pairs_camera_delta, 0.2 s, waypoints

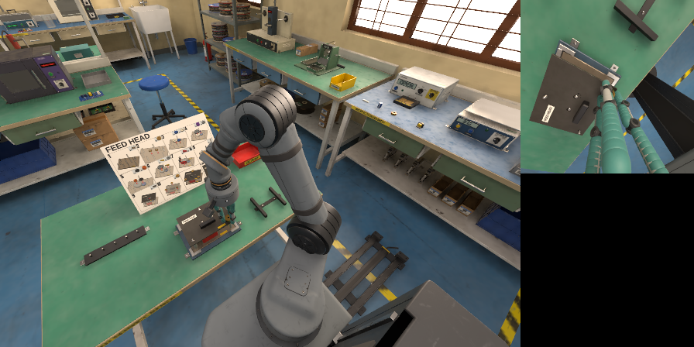R -118 164 784, 0 69 72, 94 -25 24, 25. Base. Camera 761, 0 -69 -72

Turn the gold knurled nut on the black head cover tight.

position x=+0 y=+0 z=+0 rotation rx=+0.0 ry=-0.6 rz=-0.6 grip=-9 | base forward=+0 left=+0 turn_left=+0.0
